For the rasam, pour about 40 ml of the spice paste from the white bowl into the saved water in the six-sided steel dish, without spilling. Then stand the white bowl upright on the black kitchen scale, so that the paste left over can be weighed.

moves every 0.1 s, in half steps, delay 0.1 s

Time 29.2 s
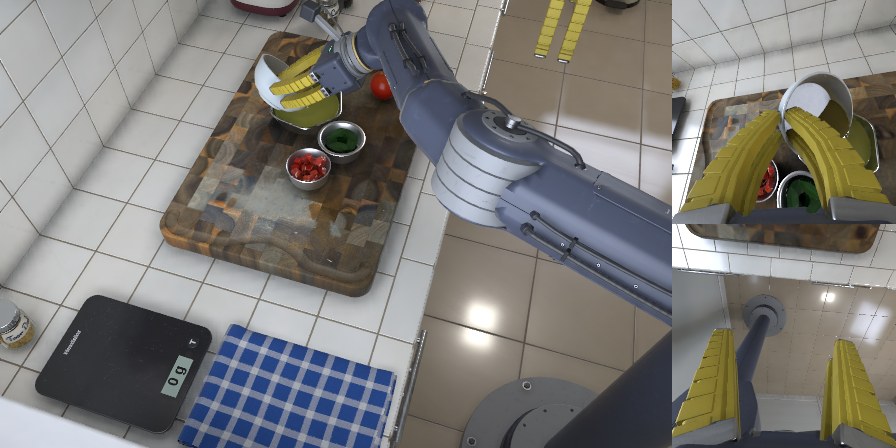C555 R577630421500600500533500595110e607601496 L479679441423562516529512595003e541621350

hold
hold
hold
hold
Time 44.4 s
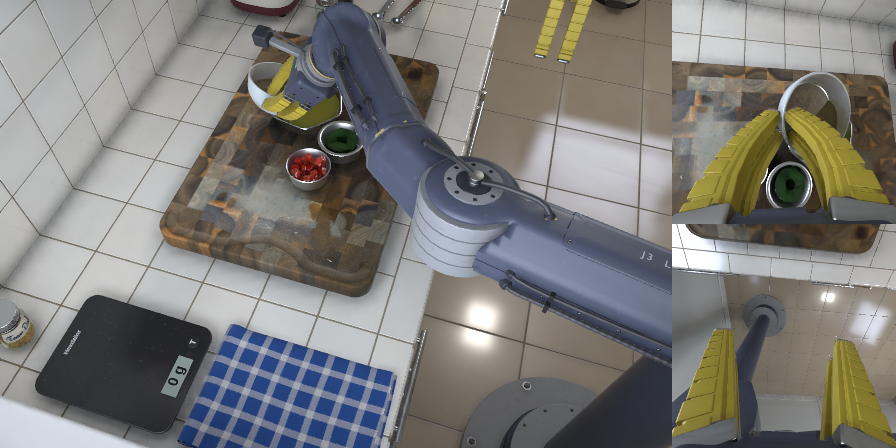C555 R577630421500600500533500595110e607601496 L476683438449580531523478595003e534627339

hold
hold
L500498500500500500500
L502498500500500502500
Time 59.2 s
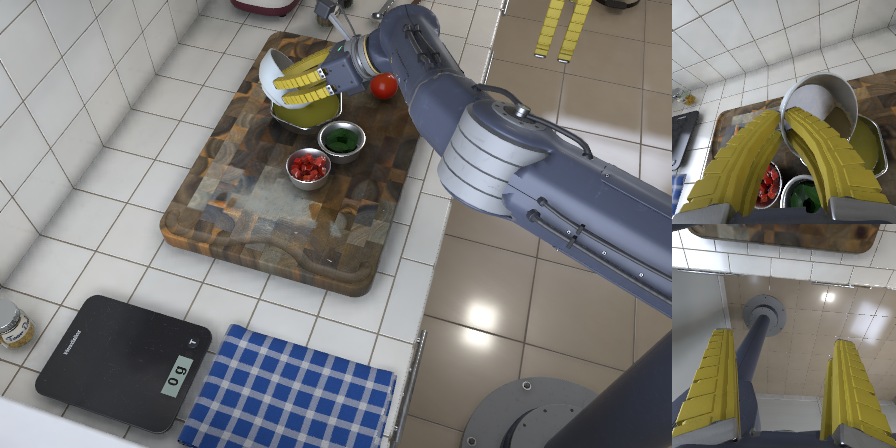C555 R577630421500600500533500595110e607601496 L480678442417553515530522593003e543620353

hold
hold
hold
hold
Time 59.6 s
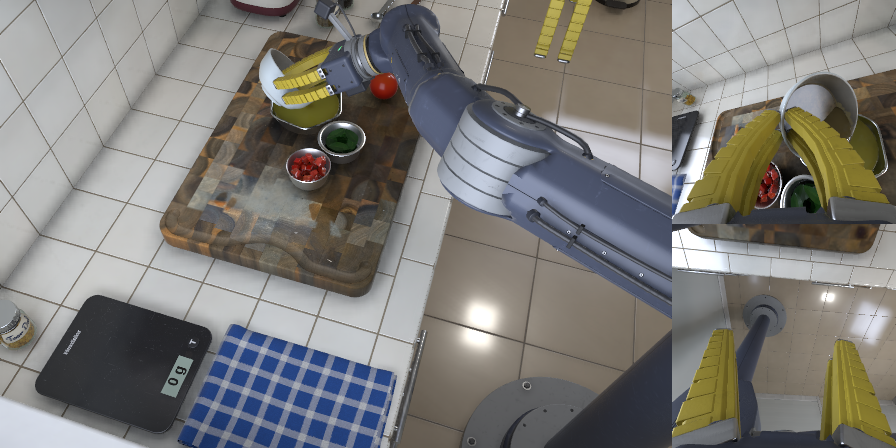C555 R577630421500600500533500595110e607601496 L480678442417553515530522593003e543620353

L500500498502500498500
L498502496504498494500
L496502496506496490500
L494502496509496486500
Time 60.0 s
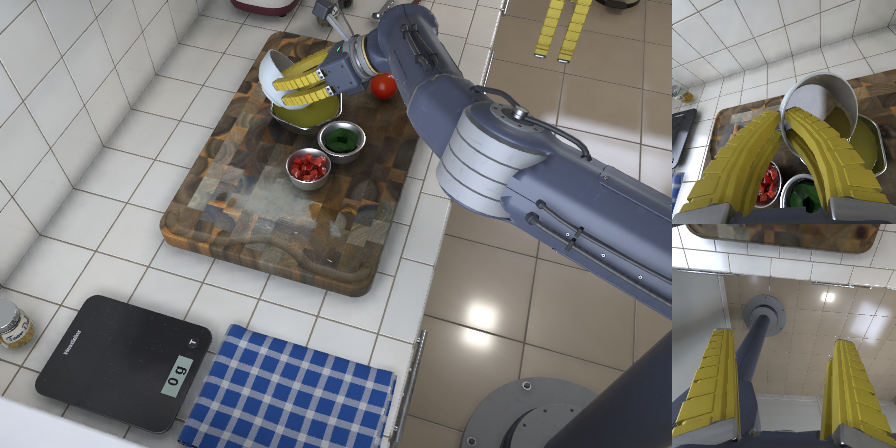C555 R577630421500600500533500595110e607601496 L479678442418555515530519593003e543620352

L496502494511496484500
L494504492511494484500
L496506492513494482500
L496506494513494482500
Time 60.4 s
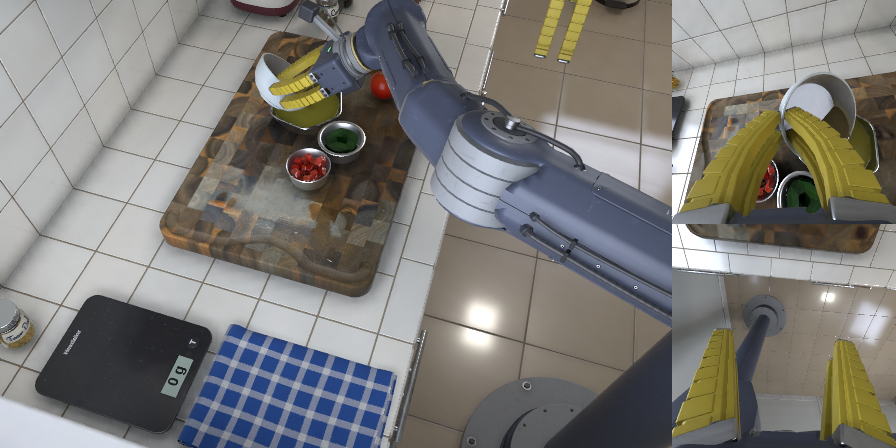C555 R577630421500600500533500595110e607601496 L478679441424563516528510595003e541621350

L496504492515494481500
L496504494515496481500
L494506494515500481500
L492506496515502483500
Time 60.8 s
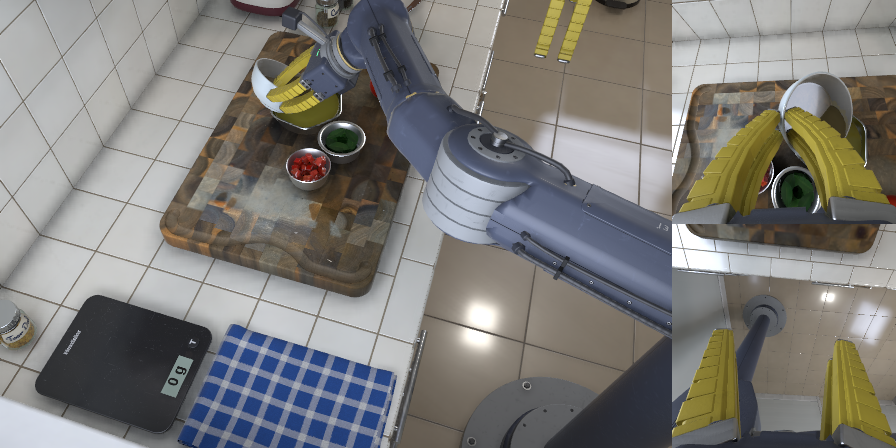C555 R577630421500600500533500595110e607601496 L477681439435573521525495597003e538623344

L494506496513500482500
L496504498513500484500
L496502498513500484500
L498504498511500486500
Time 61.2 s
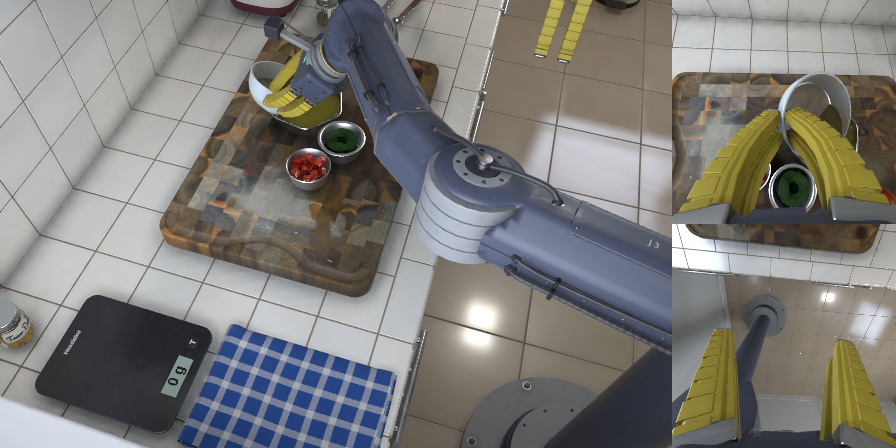C555 R577630421500600500533500595110e607601496 L476682438444578528524483596003e535626340

L498504498508500490500
L500502500506500494500
L500500500504500494500
hold
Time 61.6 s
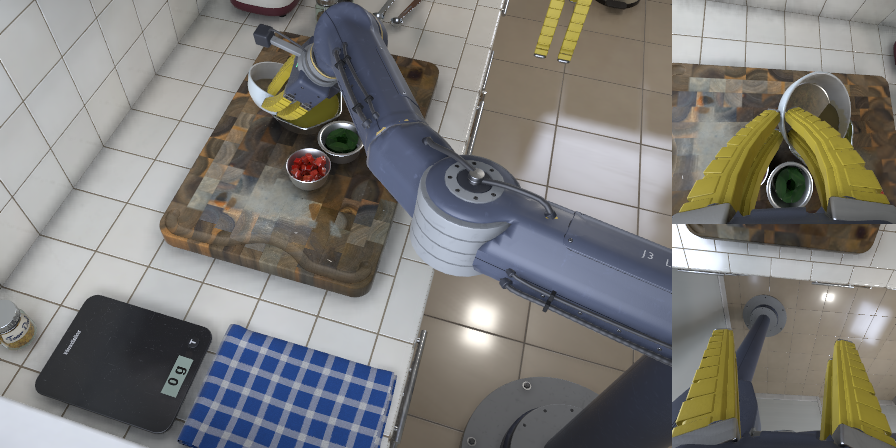C555 R577630421500600500533500595110e607601496 L476683438449580531523478595003e534627339

hold
hold
hold
hold
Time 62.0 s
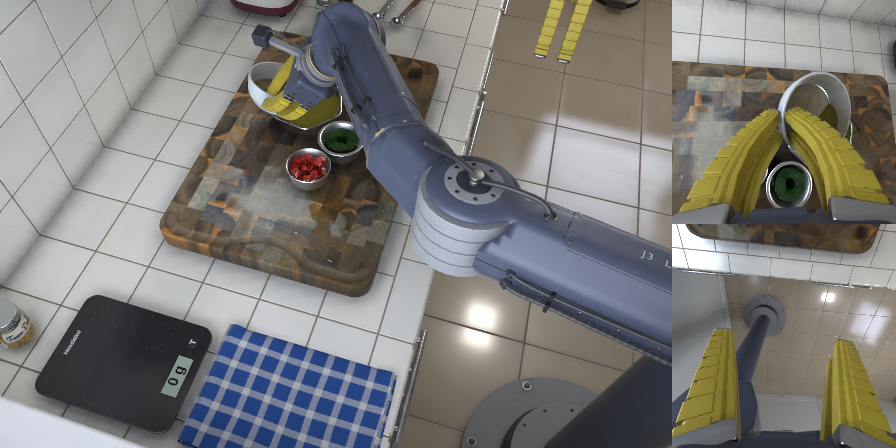C555 R577630421500600500533500595110e607601496 L476683438449580531523478595003e534627339

hold
hold
hold
hold
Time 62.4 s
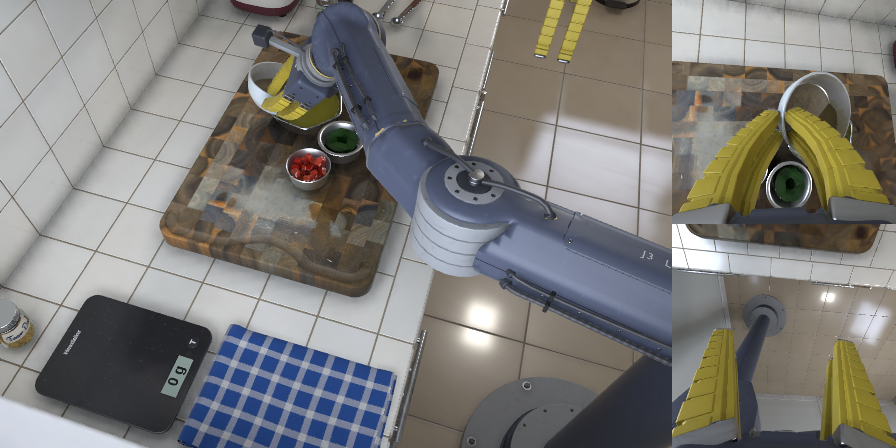C555 R577630421500600500533500595110e607601496 L476683438449580531523478595003e534627339

hold
hold
hold
hold
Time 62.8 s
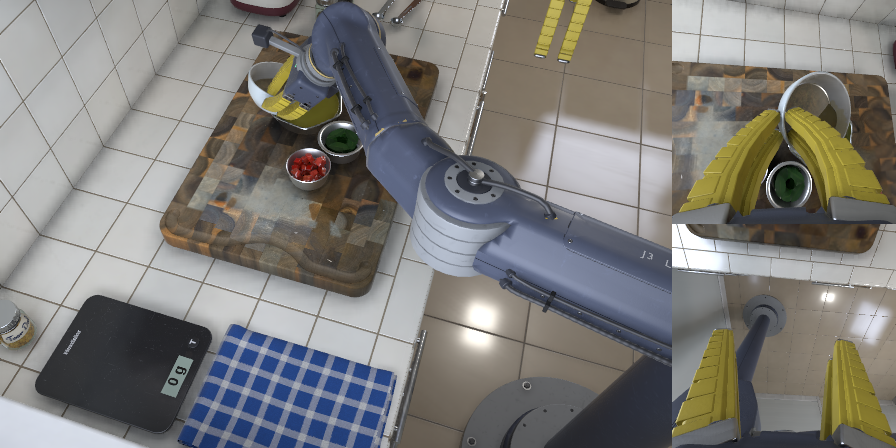C555 R577630421500600500533500595110e607601496 L476683438449580531523478595003e534627339

hold
L500498498
L498498494502498498500
L496498488504496494500
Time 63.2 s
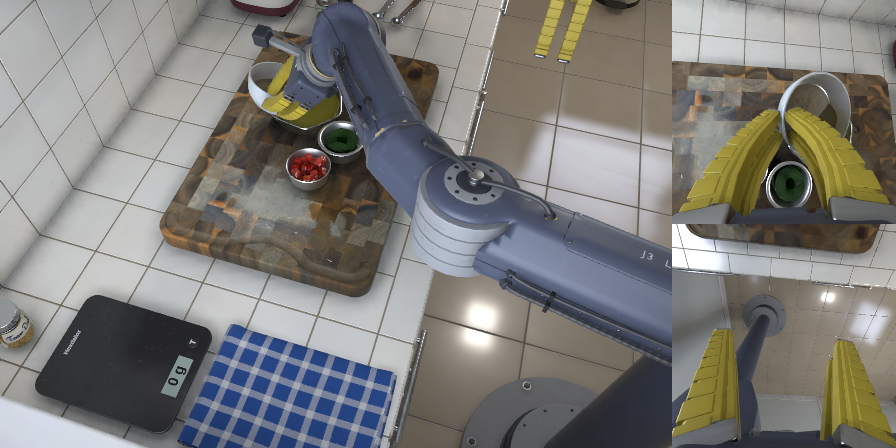C555 R577630421500600500533500595110e607601496 L476683438450581531522477595003e534627338

L497498484506496490500
L495496480508494490500
L491496476508492488500
L491498472511490486500
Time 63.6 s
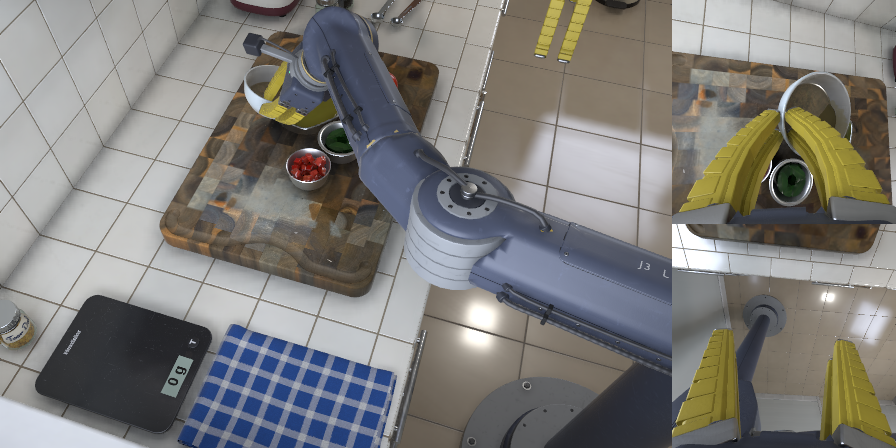C555 R577630421500600500533500595110e607601496 L475682434453582532517472595003e532627335

L489500468513488486500
L489500464513486486500
L489498462513486486500
L490500460513484486500e484516455
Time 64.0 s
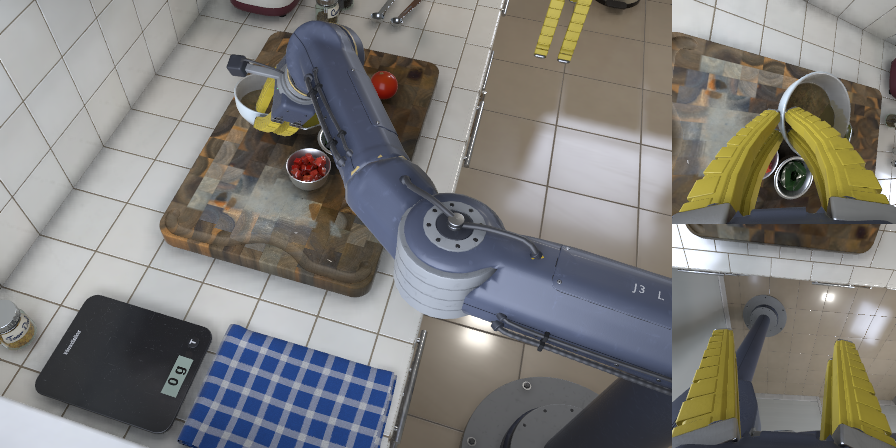C555 R577630421500600500533500595110e607601496 L473682427459584535505464593003e529629328

L488502456512482488500
L486502451510482490500
L484502449510480490500
L484502447508478492500
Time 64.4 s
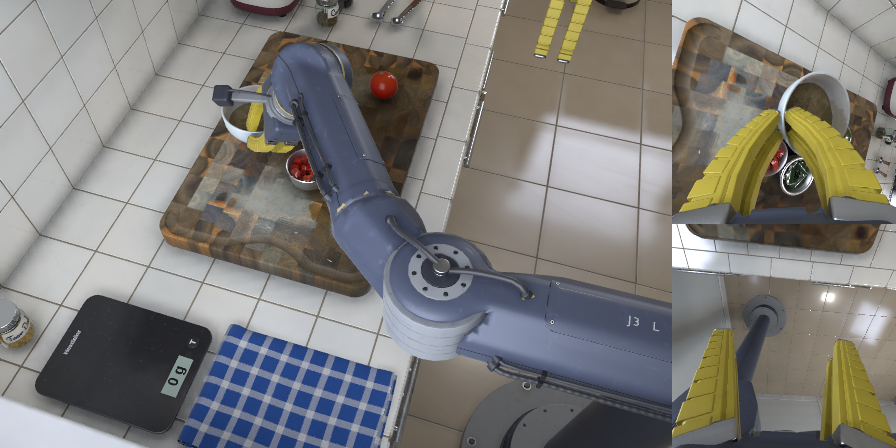C555 R577630421500600500533500595110e607601496 L469683416461584537488456589003e525632315

L484502445506476496500
L482500445504476498500
L480498443502476498500
L480498441502474500500
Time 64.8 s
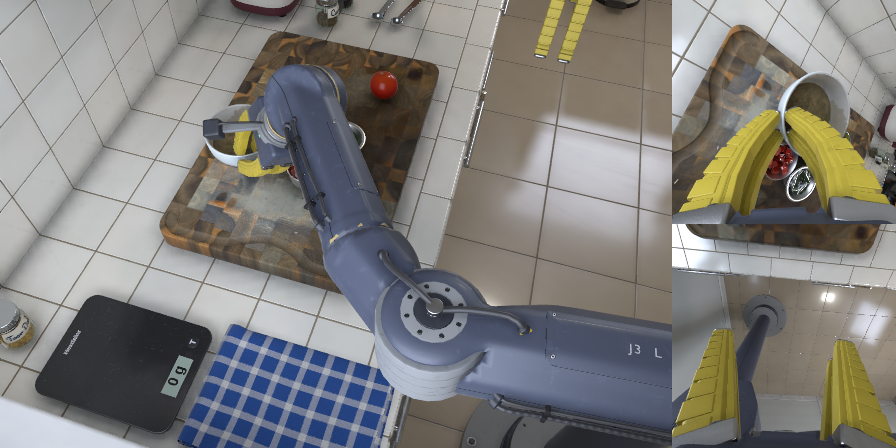C555 R577630421500600500533500595110e607601496 L465683404457584532471454584003e523631306

L480498441500472500500
L478498441500472500500e495498472
L478498441500472500500e497500472
L478500439500472500500
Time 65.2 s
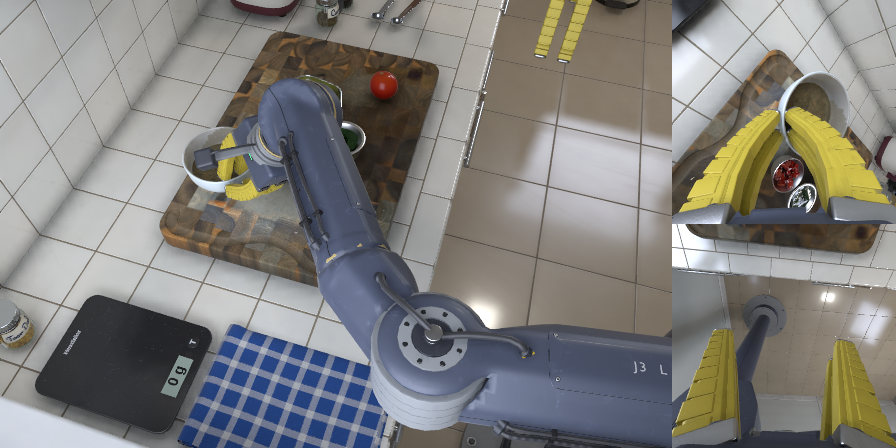C555 R577630421500600500533500595110e607601496 L461683394452584523456454577003e522631300

L478498441500472500500
L476498441500472500500
L478498443500472500500
L476498441500470500500
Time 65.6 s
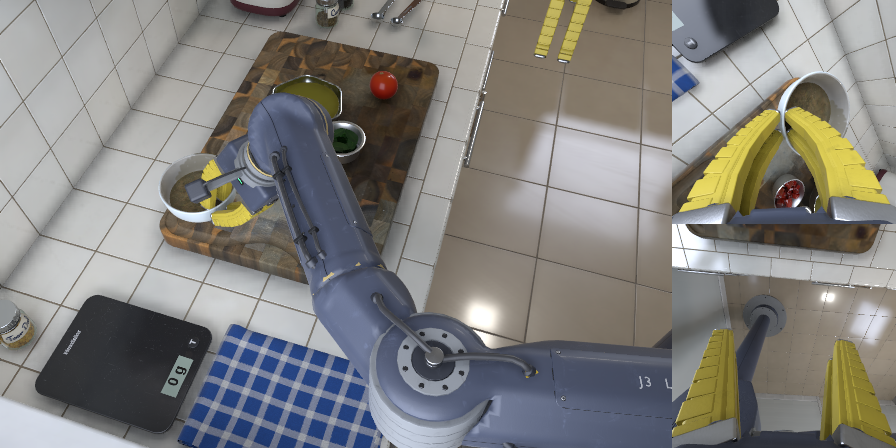C555 R577630421500600500533500595110e607601496 L457683381448585513441454567003e521629295

L476500443500470502500
L476504443500472500500e499480486
L476508445500474500500
L476510447500474500500
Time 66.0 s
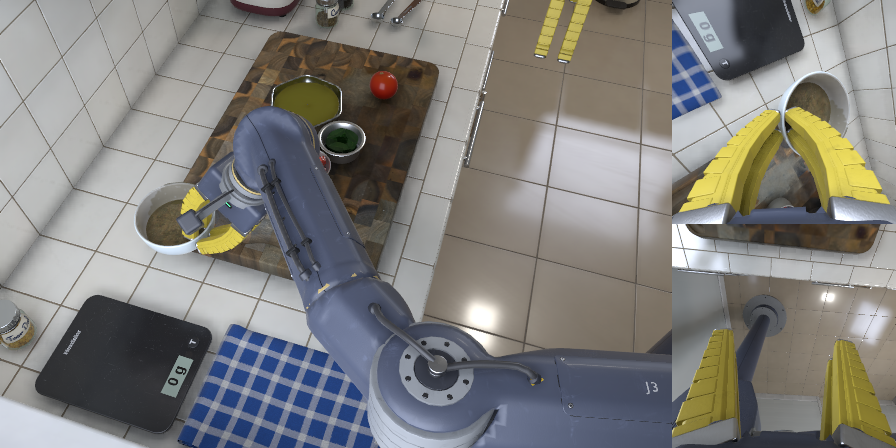C555 R577630421500600500533500595110e607601496 L451684369447585501428454553003e521627291

L476514449500474502500
L476514451500474502500e500496496
L478516453500474500500e500490500
L478516455500476500500e500496500
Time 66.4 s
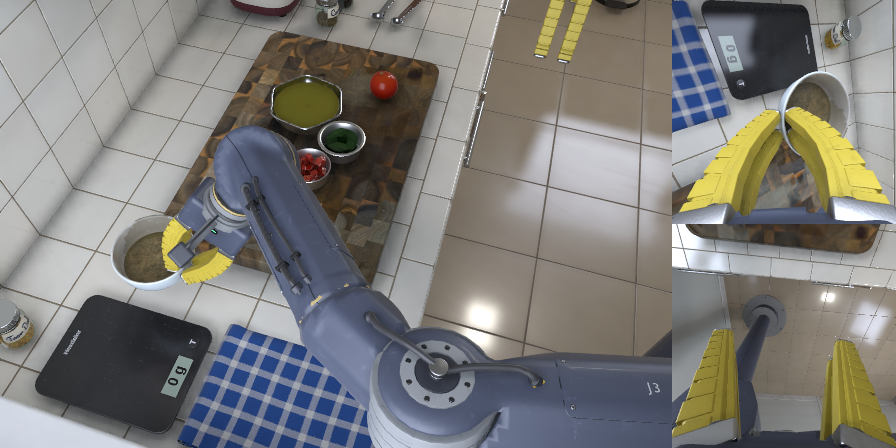C555 R577630421500600500533500595110e607601496 L446688357448585490419454536003e521626290

L478518455500478502500e500506500
L480520457500478502500
L480520459500480502500
L479520465500482502500
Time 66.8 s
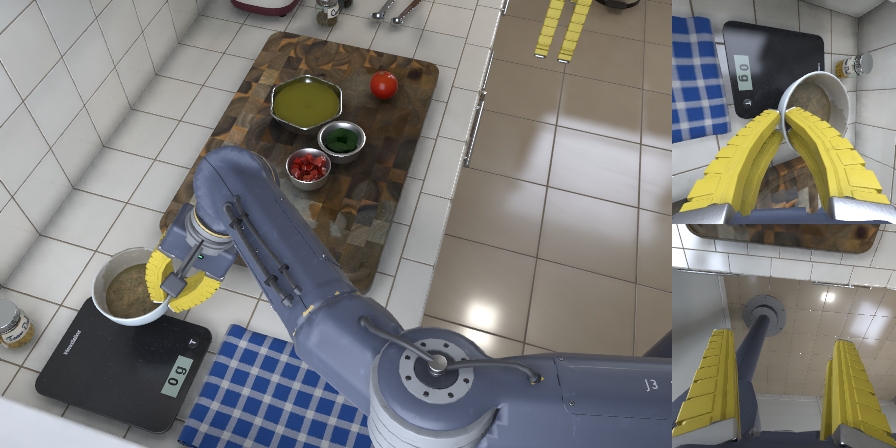C555 R577630421500600500533500595110e607601496 L441692347450585481414454522003e521628290

L479518467500482502500
L483518469500484500500
L485518471500486500500
L487516475500488502500
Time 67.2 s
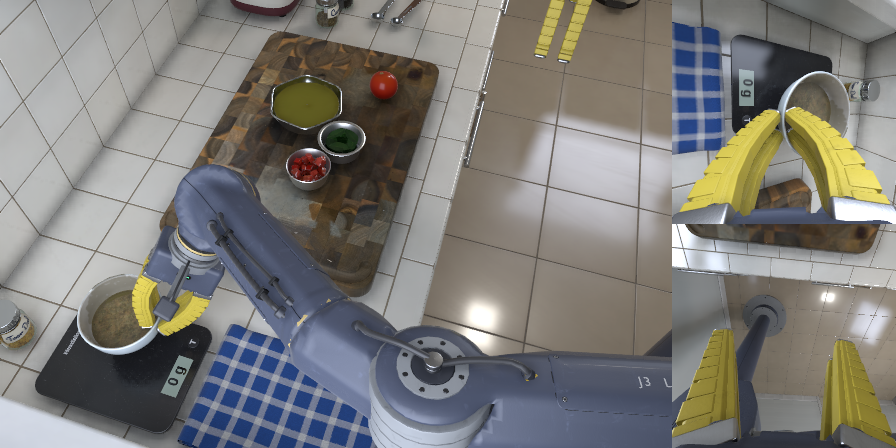C555 R577630421500600500533500595110e607601496 L437696341453585476412455512003e521631292

L489512480500488502500
L491510484500490502500e500498510
L490508488500492502500e500494510
L492504492
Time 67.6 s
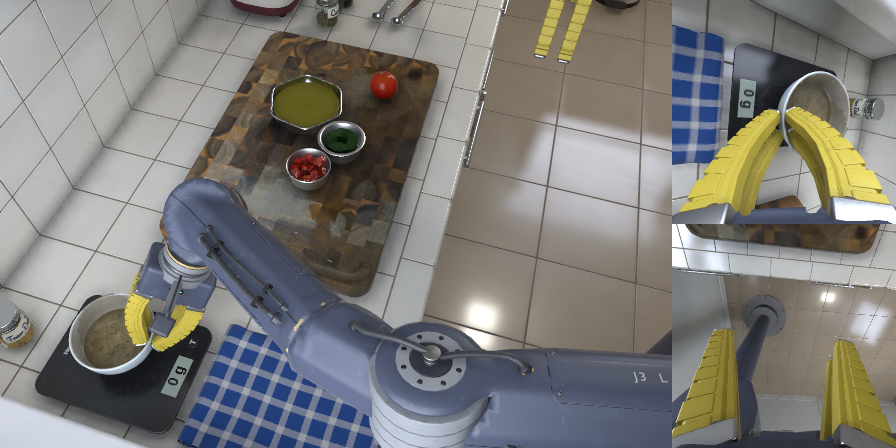C555 R577630421500600500533500595110e607601496 L435699337454585472411454506003e521632293

L496502494
L498502496500498502500
hold
hold
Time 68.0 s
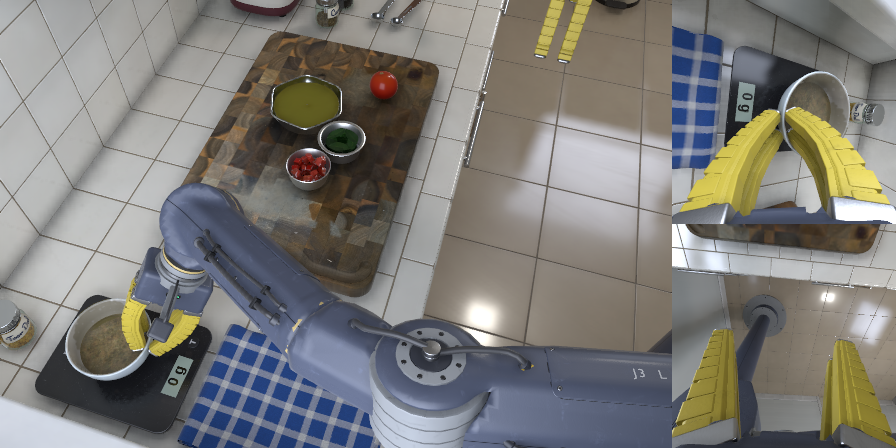C555 R577630421500600500533500595110e607601496 L434700336455584471411454504003e521632294

hold
hold
hold
hold
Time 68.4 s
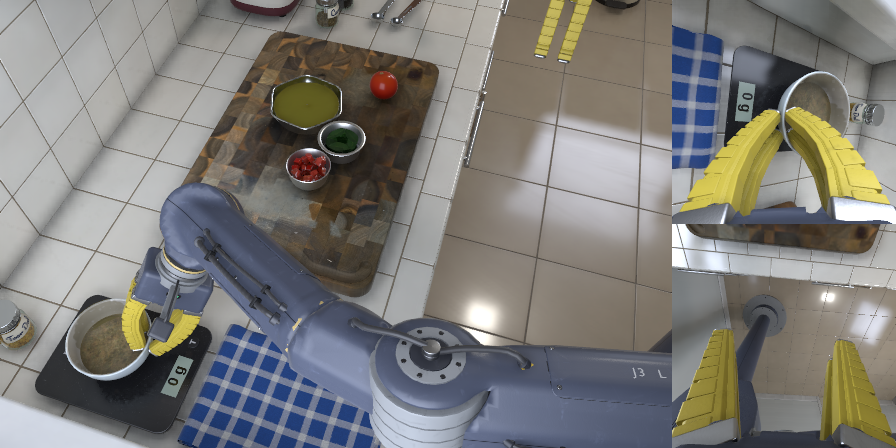C555 R577630421500600500533500595110e607601496 L434700336455584471411454504003e521632294

hold
hold
hold
hold
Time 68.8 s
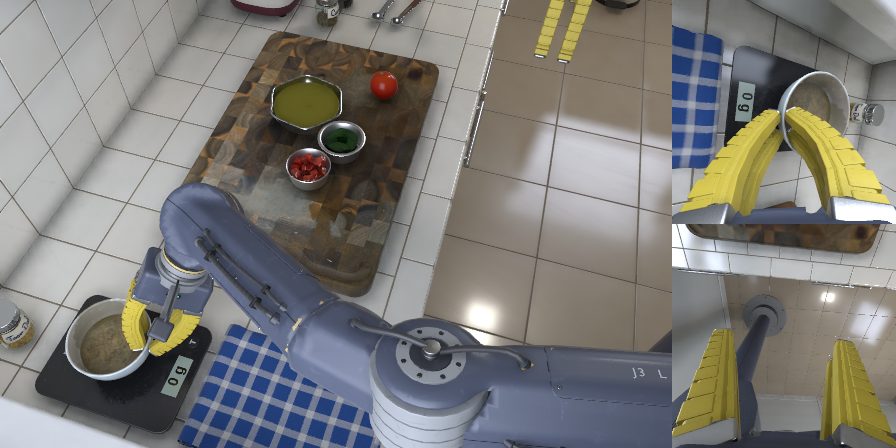C555 R577630421500600500533500595110e607601496 L434700336455584471411454504003e521632294

hold
hold
hold
hold
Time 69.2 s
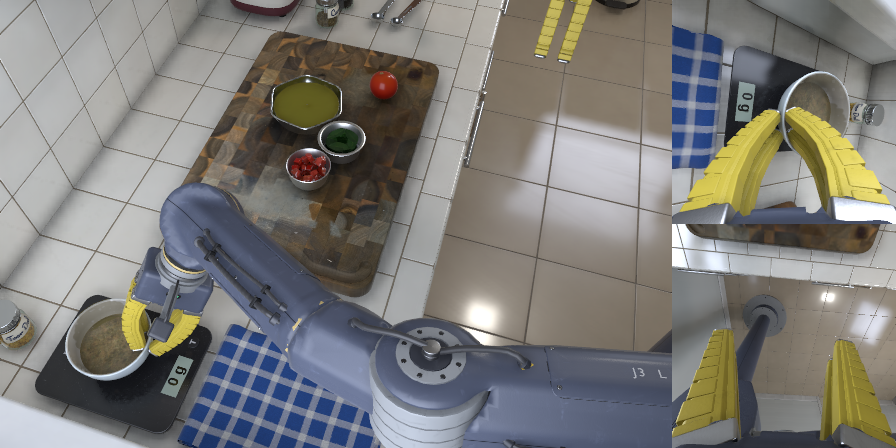C555 R577630421500600500533500595110e607601496 L434700336455584471411454504003e521632294

hold
hold
hold
hold
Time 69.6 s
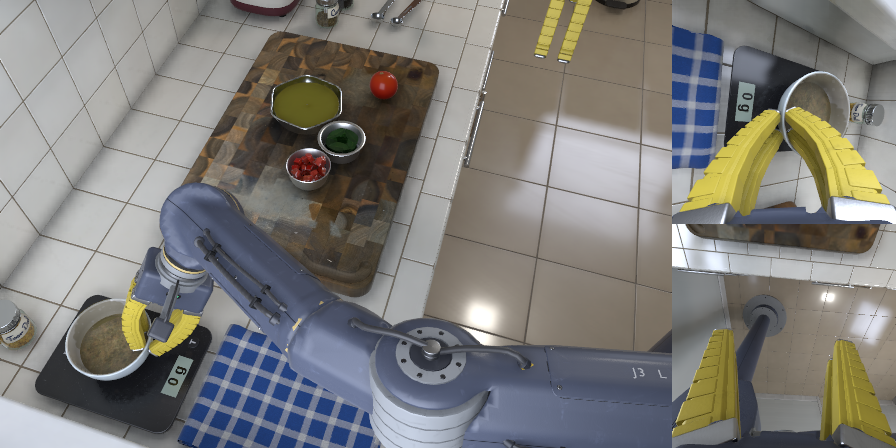C555 R577630421500600500533500595110e607601496 L434700336455584471411454504003e521632294

hold
hold
hold
hold
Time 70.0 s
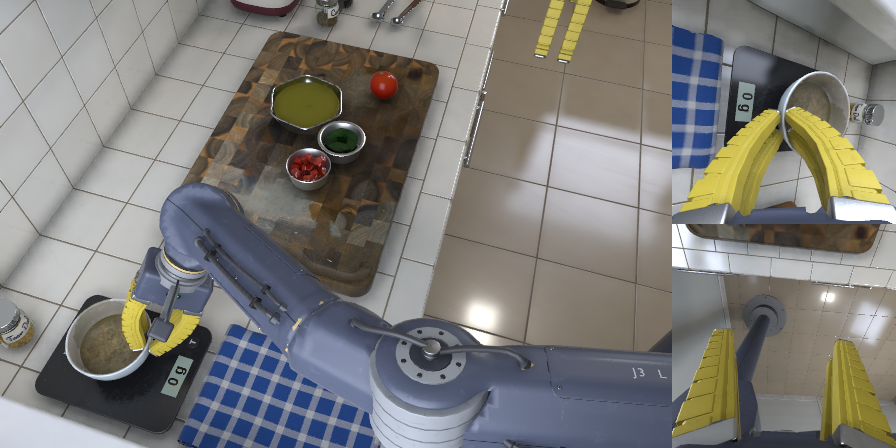C555 R577630421500600500533500595110e607601496 L434700336455584471411454504003e521632294

hold
hold
hold
hold
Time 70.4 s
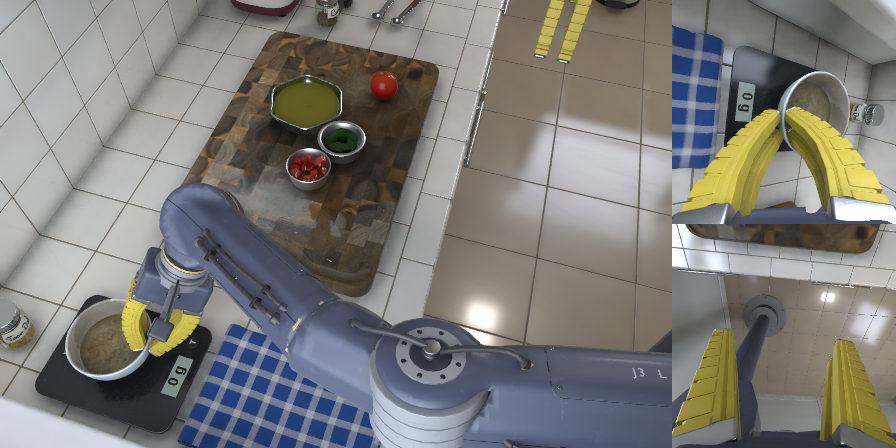C555 R577630421500600500533500595110e607601496 L434700336455584471411454504003e521632294

hold
hold
hold
hold
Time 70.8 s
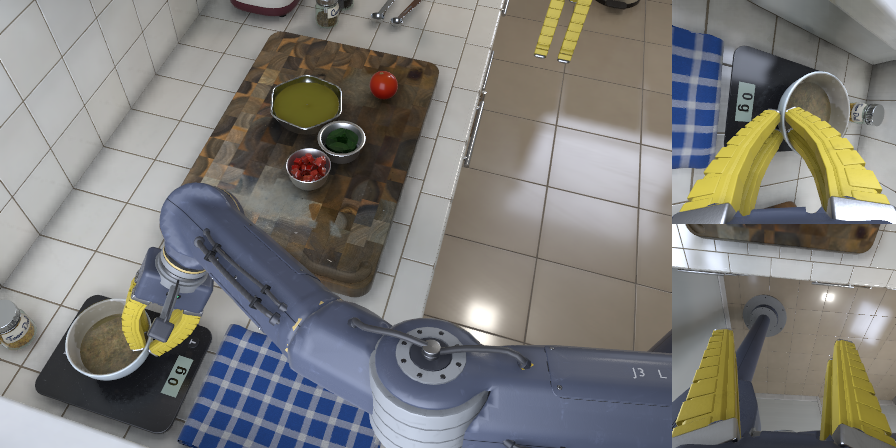C555 R577630421500600500533500595110e607601496 L434700336455584471411454504003e521632294

hold
hold
L500502500
L500504500
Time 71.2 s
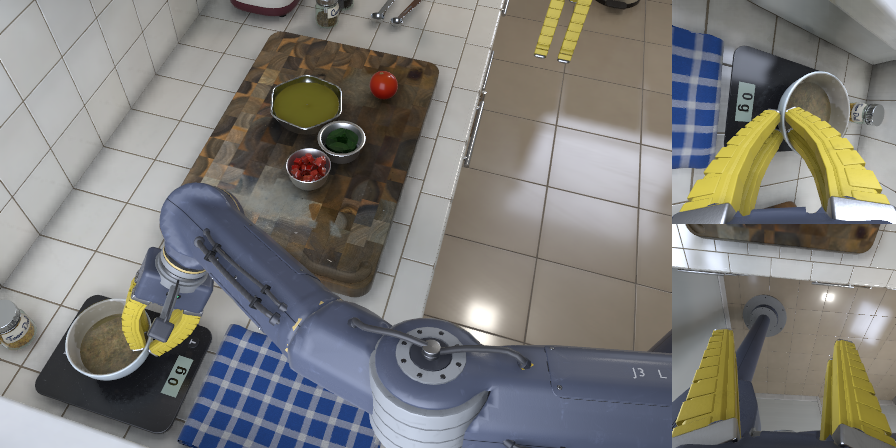C555 R577630421500600500533500595110e607601496 L434700336455584471411454504003e521632294

L500506500
L500506500
L502506500
L502506500
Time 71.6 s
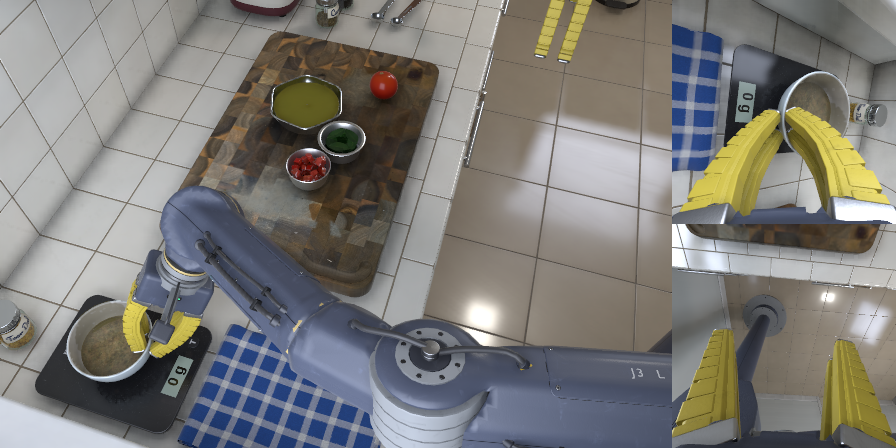C555 R577630421500600500533500595110e607601496 L434701336455584471411454504003e521633294

L500508500
L500506500
L500504502
L500502502
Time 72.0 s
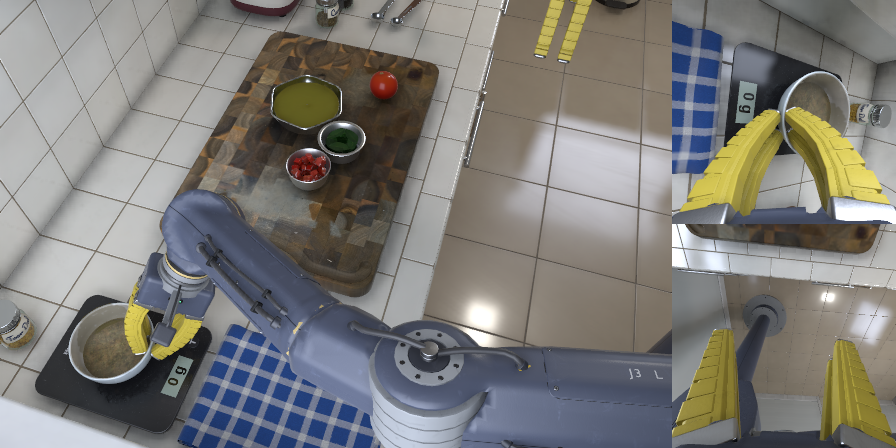C555 R577630421500600500533500595110e607601496 L434703336455584471411454504003e521634295

hold
hold
hold
hold
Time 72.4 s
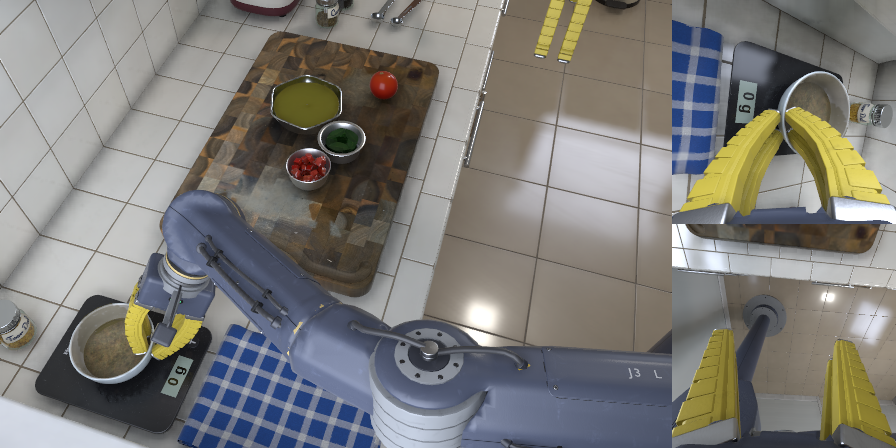C555 R577630421500600500533500595110e607601496 L434703336455584471411454504003e522634295

hold
hold
hold
hold
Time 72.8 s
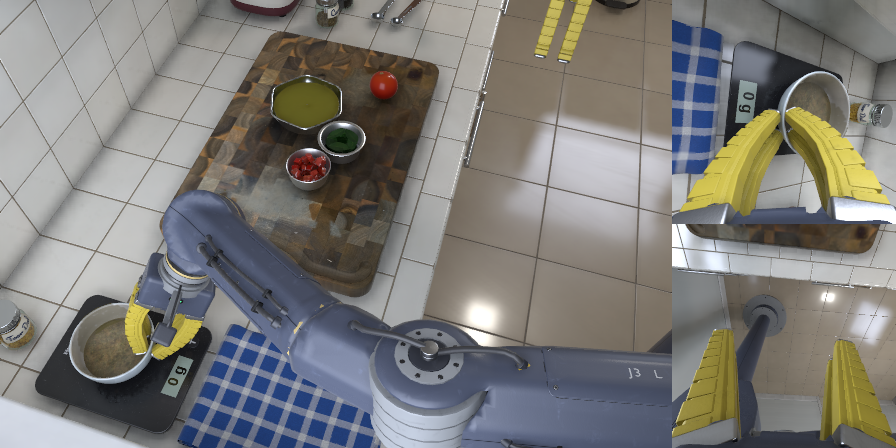C555 R577630421500600500533500595110e607601496 L434703336455584471411454504003e522634295

hold
hold
hold
hold
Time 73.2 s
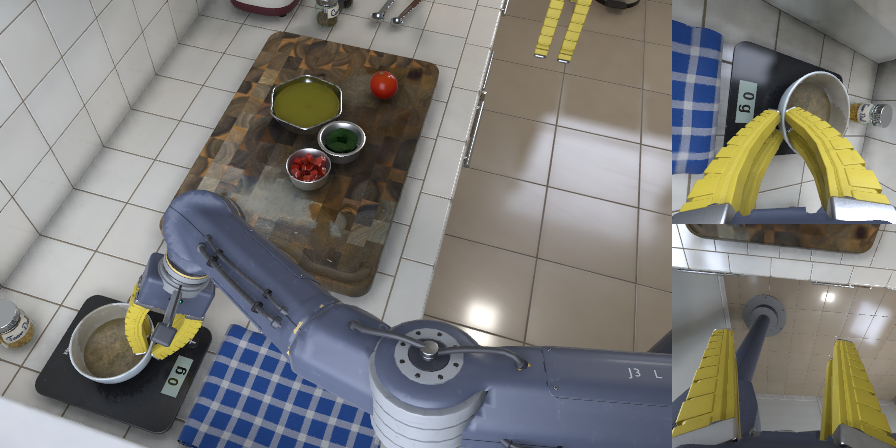C555 R577630421500600500533500595110e607601496 L434703336455584471411454504003e522634295

hold
hold
hold
hold
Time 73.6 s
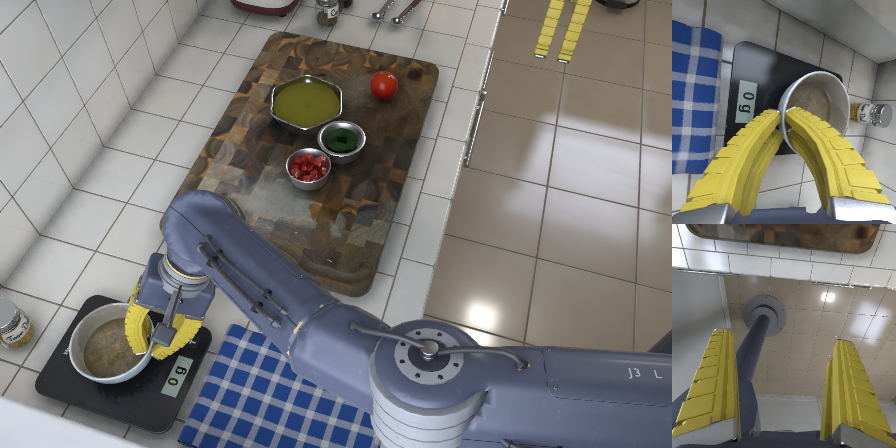C555 R577630421500600500533500595110e607601496 L434703336455584471411454504003e522634295

hold
hold
hold
hold
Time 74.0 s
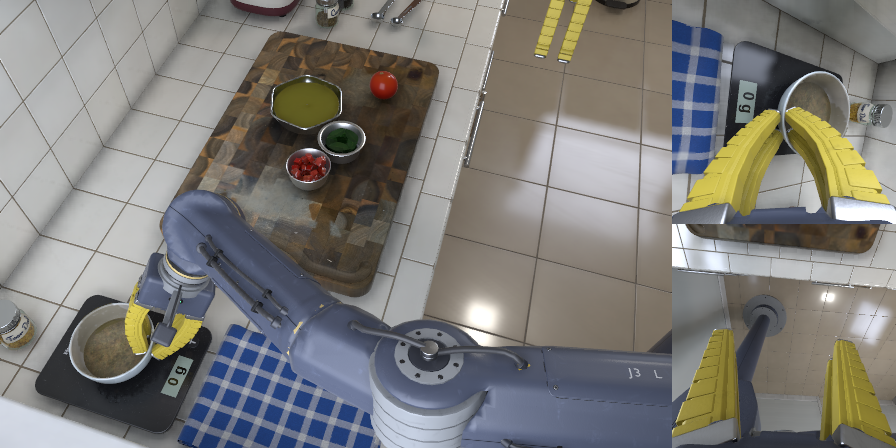C555 R577630421500600500533500595110e607601496 L434703336455584471411454504003e522634295

hold
hold
hold
hold
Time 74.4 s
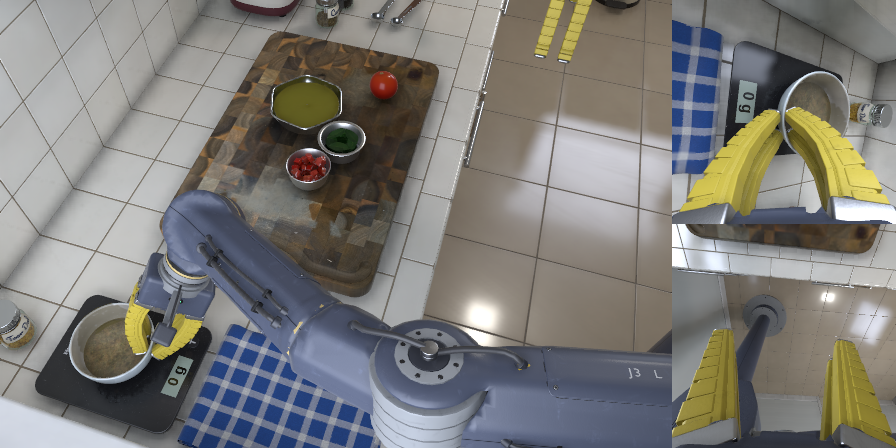C555 R577630421500600500533500595110e607601496 L434703336455584471411454504003e522634295

hold
hold
hold
hold
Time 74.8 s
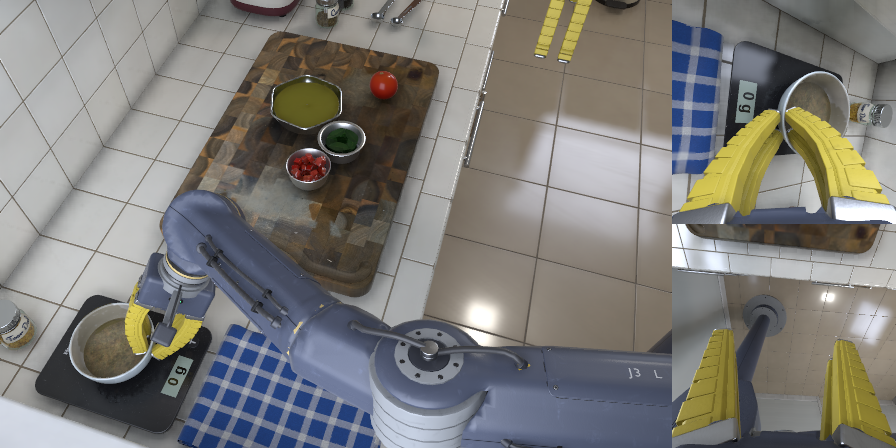C555 R577630421500600500533500595110e607601496 L434703336455584471411454504003e522634295

hold
L500500500
hold
L500502500
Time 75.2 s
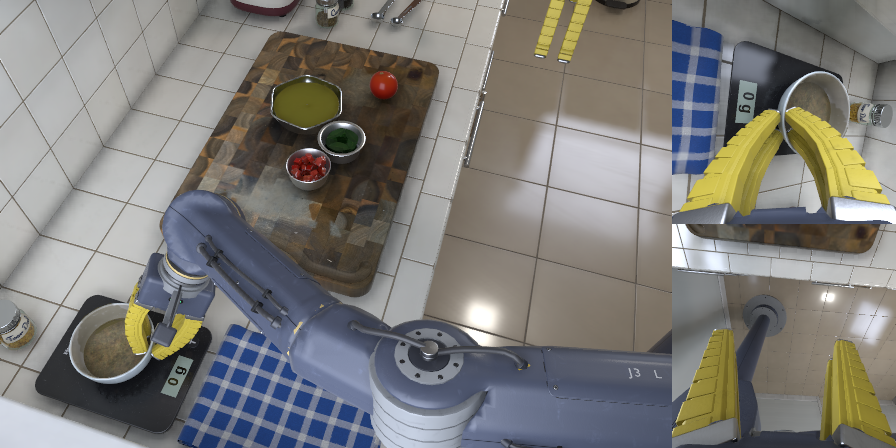C555 R577630421500600500533500595110e607601496 L434704336455584471411454504003e522634295

hold
hold
hold
hold
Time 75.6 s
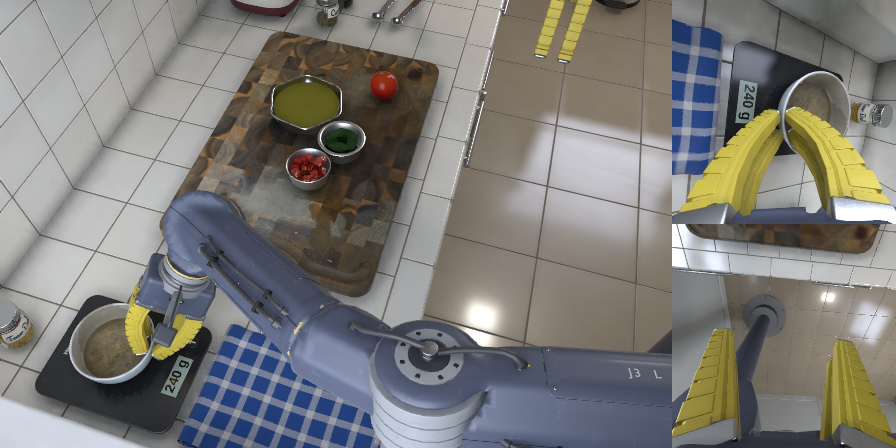C555 R577630421500600500533500595110e607601496 L434704336454584471412454504003e522634295

hold
hold
L500502500500500500523
hold
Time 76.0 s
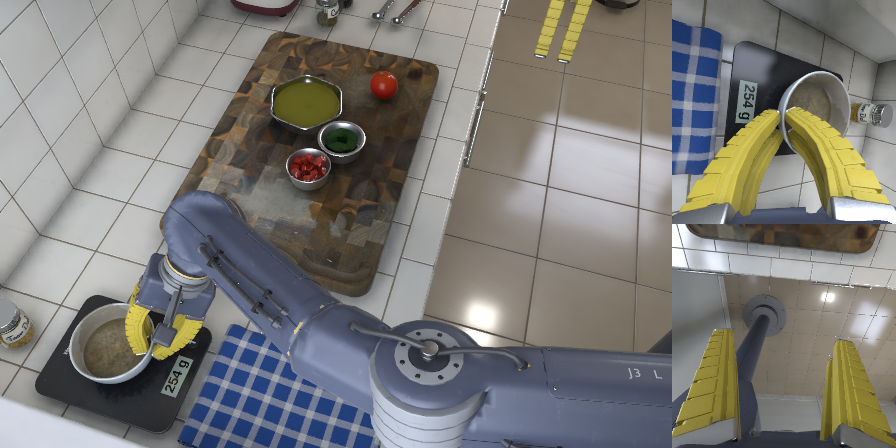C555 R577630421500600500533500595110e607601496 L434704336455584471411454504003e522634295

hold
hold
hold
hold
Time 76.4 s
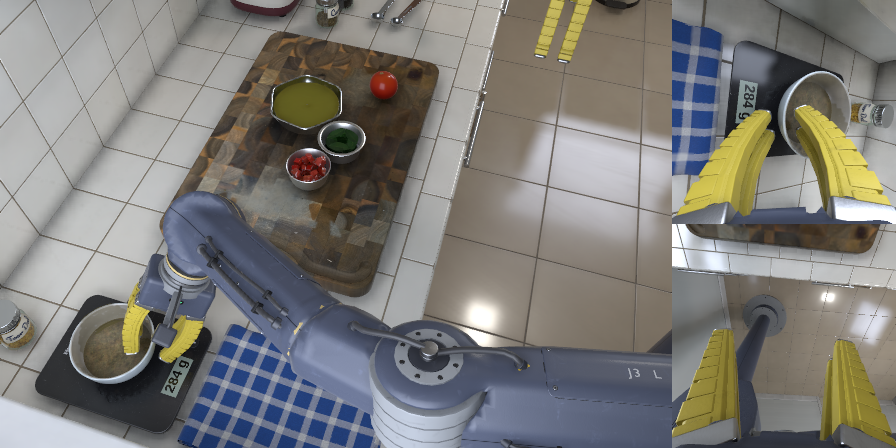C555 R577630421500600500533500595110e607601496 L434704336455584471412454504030e522634295

hold
hold
hold
L500494500
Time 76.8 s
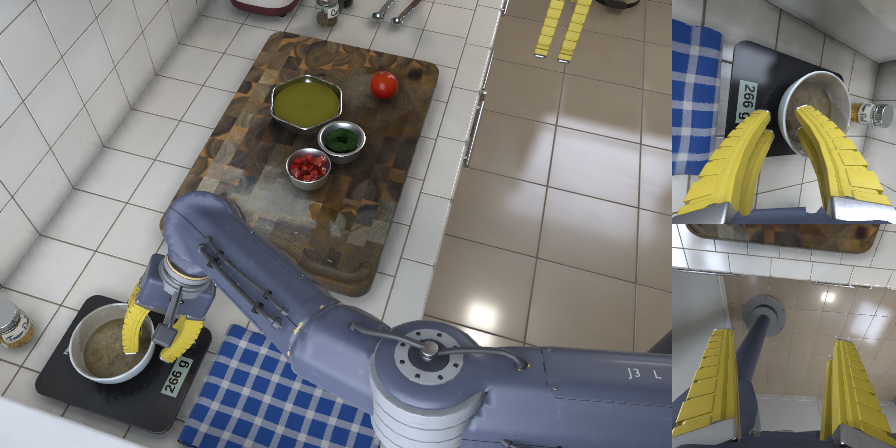C555 R577630421500600500533500595110e607601496 L434704336454584471412454504030e522634295

L502486500
L504474502
L506464504
L508454508
